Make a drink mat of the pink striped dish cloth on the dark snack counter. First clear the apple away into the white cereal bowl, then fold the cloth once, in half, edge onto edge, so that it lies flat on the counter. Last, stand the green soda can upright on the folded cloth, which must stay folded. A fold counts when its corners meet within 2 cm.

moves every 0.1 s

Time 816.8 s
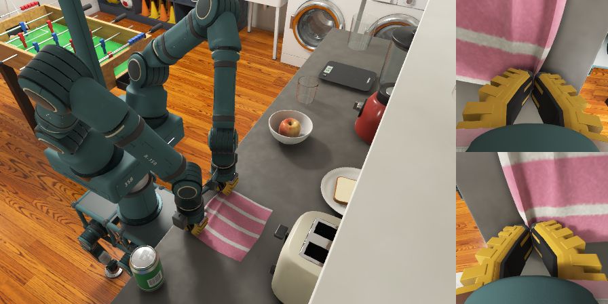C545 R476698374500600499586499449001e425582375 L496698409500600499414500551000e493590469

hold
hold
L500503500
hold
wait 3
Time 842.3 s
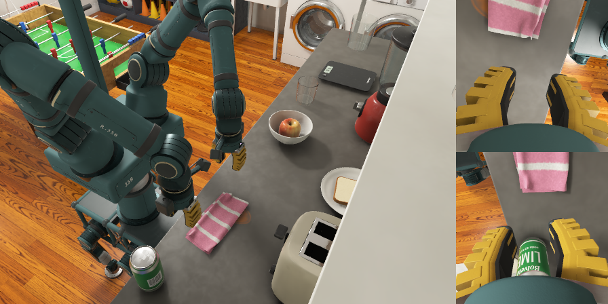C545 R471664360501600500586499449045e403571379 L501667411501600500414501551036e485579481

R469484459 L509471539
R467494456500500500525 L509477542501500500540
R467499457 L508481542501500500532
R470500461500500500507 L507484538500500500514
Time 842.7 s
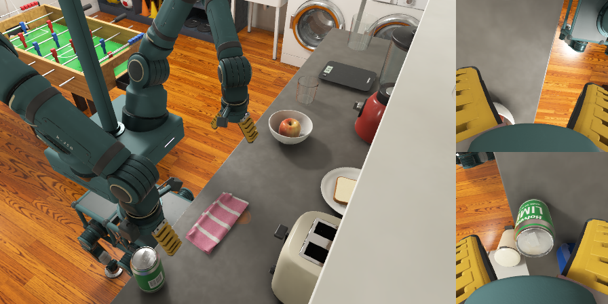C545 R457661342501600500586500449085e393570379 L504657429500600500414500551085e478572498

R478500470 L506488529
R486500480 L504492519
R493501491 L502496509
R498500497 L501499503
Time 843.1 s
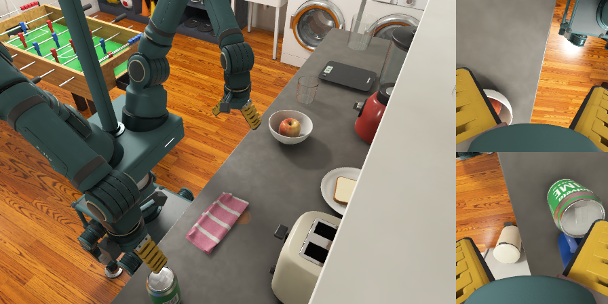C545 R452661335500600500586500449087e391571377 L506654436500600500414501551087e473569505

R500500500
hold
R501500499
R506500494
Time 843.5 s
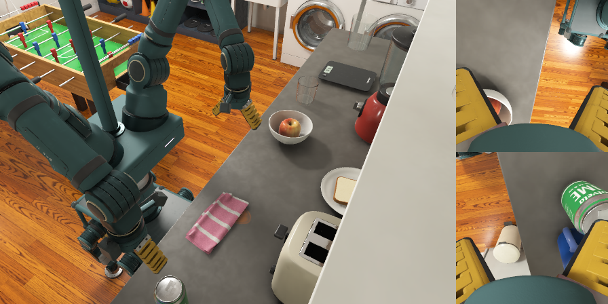C545 R452661335500600500586500449087e391571377 L506654436500600500414500551087e473569505

R512500487
R520501479
R525501473
R526501472499500500500
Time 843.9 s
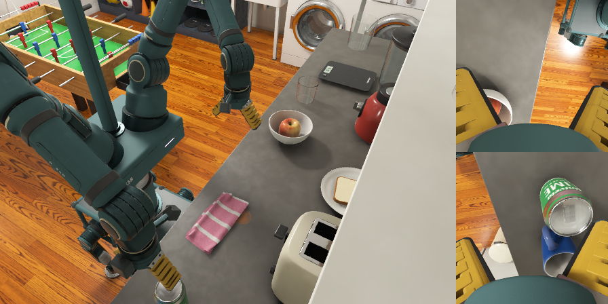C545 R461661325500600500586500449087e399575372 L506654436500600500414501551087e473569505

R524500474
R518500481
R512500488
R506500494
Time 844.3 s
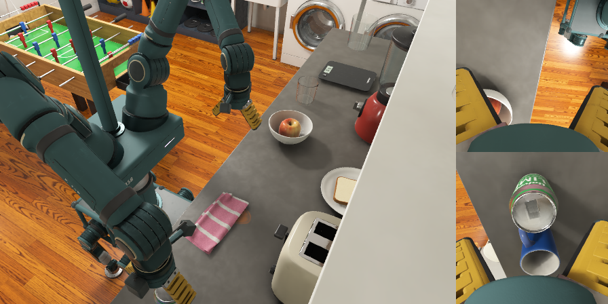C545 R467661318500600500586500449087e406580367 L506654436500600500414501551087e473569505

hold
hold
hold
R503507503
R505515506
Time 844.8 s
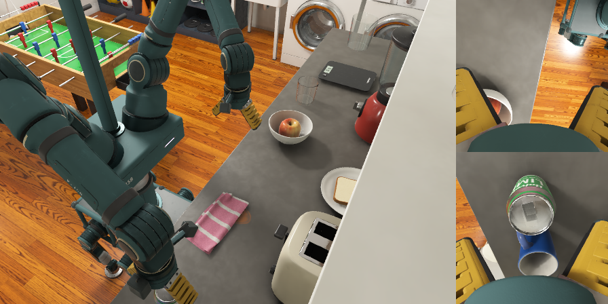C545 R469663319500600499586499449087e407581366 L506654436500600500414500551087e473569505

R505522506
R503523503
R500523502
R499522501500500501469
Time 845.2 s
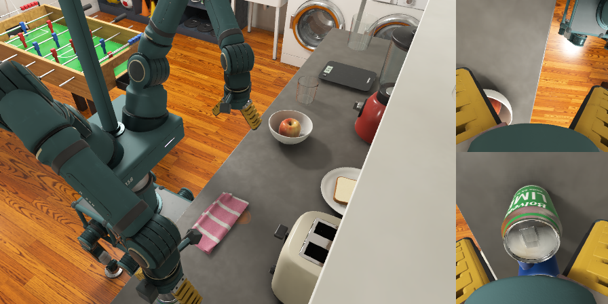C545 R469673320500600499586500449087e410583365 L506654436500600500414500551087e473569505

R500519500
R500516500500500500500
R500509499
hold
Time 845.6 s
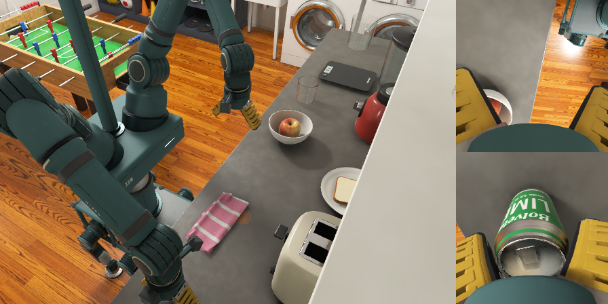C545 R469678320499600499586500449066e412585363 L506654436500600500414500551087e473569505

R500500500
hold
hold
hold
R501491504
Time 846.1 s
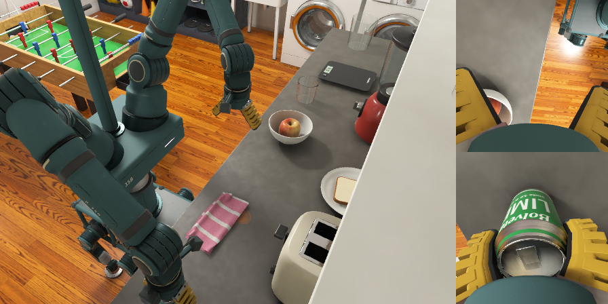C545 R469678320499600499586500449061e412585363 L506654436500600500414500551087e473569505

R503481509
R508472519
R511471529
R514478538
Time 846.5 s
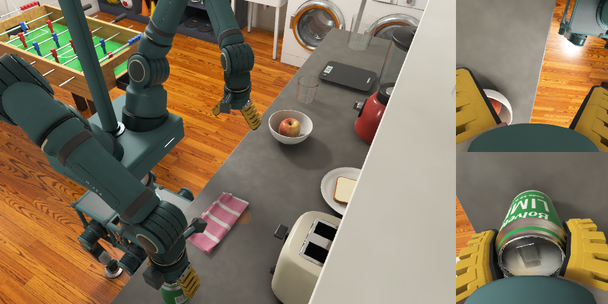C545 R472669327500600499586500449061e409580368 L506654436500600500414500551087e473569505

R516489544
R517496547
R517499547
R517500547
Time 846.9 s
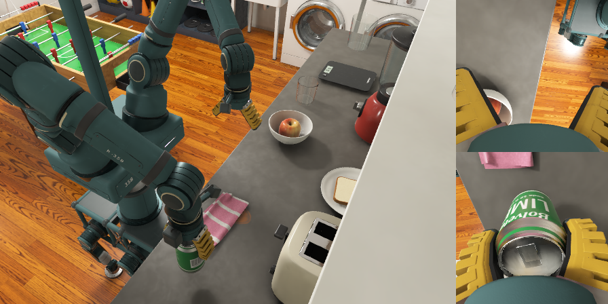C545 R479666347500600499586500449061e411577374 L506654436500600500414500551087e473569505

R517500548
R517501548
R517501547
R516504543
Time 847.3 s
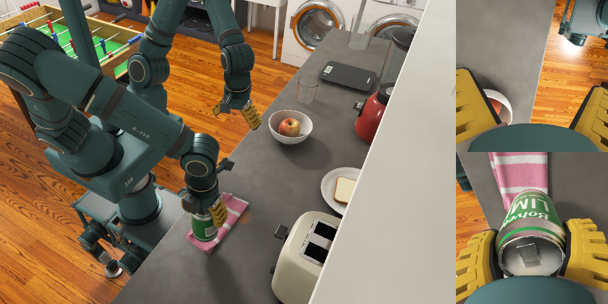C545 R487667367500600499586500449061e415575379 L506654436500600500414500551087e473569505

R514506539
R511506530
R507504520
R503502509
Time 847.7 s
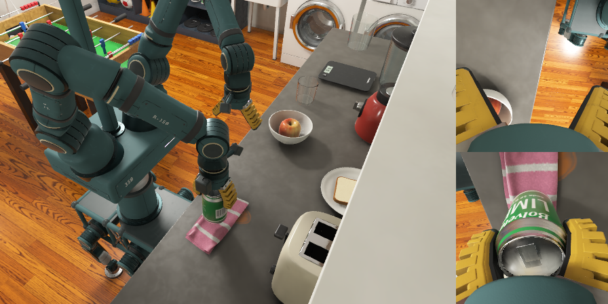C545 R492670380500600499586500449061e421576382 L506654436500600500414500551087e473569505

R501500503
hold
hold
R500506499
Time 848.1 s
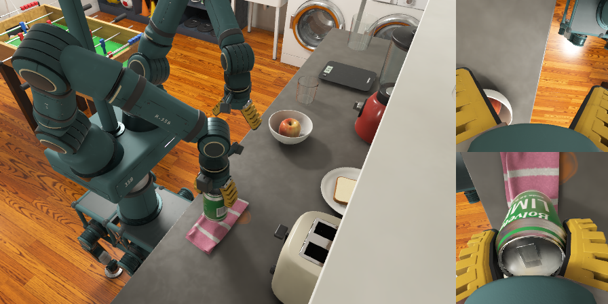C545 R492670381500600500586500449061e421576382 L506654436500600500414500551087e473569505

R501513498
R501515498
R501511499
R500507500
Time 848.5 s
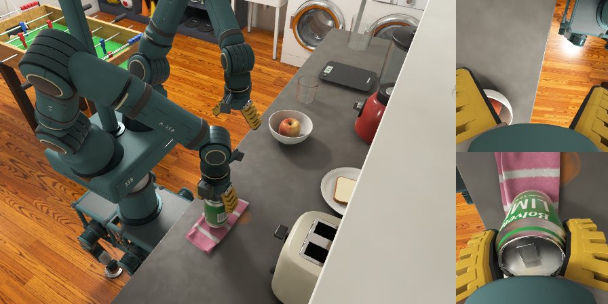C545 R492676380500600500586500449061e424578381 L506654436500600500414500551087e473569505

R500506501
hold
hold
R500499500
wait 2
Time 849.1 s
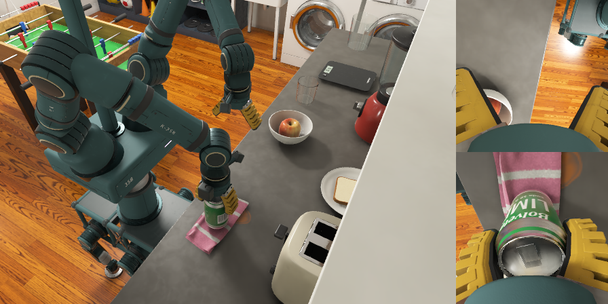C545 R492677380500600500586500449061e425578381 L506654436500600500414500551087e473569505

hold
R500500500500500500522
hold
hold
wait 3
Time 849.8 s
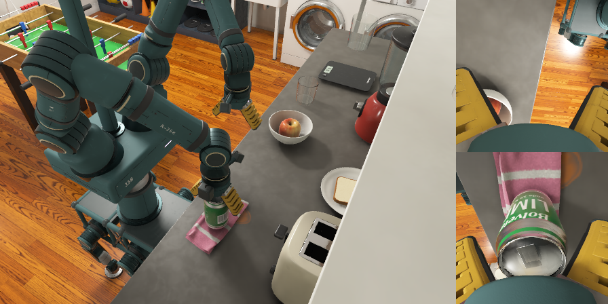C545 R492677380500600500586500449087e425578381 L506654436500600500414500551087e473569505

hold
R500493500
R500484500
R500474500
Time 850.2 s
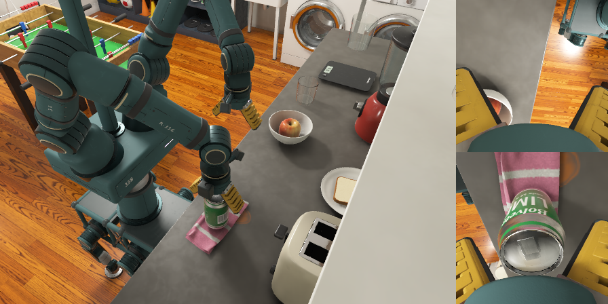C545 R492674380500600500586500449087e423577382 L506654436500600500414500551087e473569505

R499466500
R496462498
R490463495
R479469489
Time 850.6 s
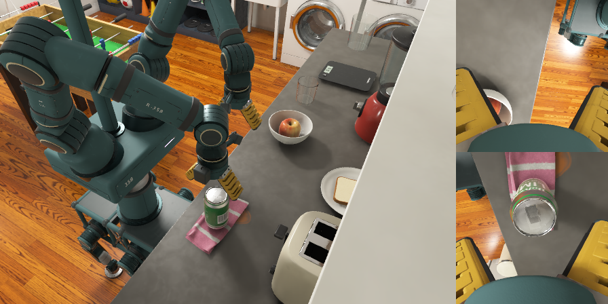C545 R490659380500600499586500449087e415573383 L506654436500600500414500551087e473569505

R468474483
R464481481
R467485482
R473489486
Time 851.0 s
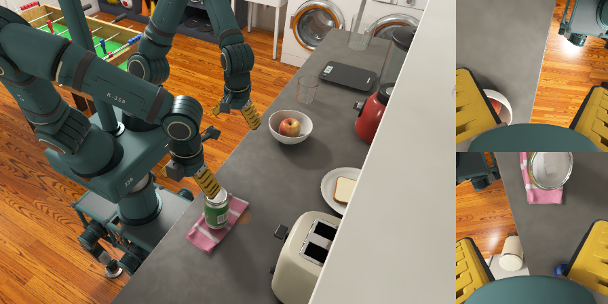C545 R478651373500600500586500449087e400568385 L506654436500600500414500551087e473569505

R482493491
R491497495
hold
R500500500
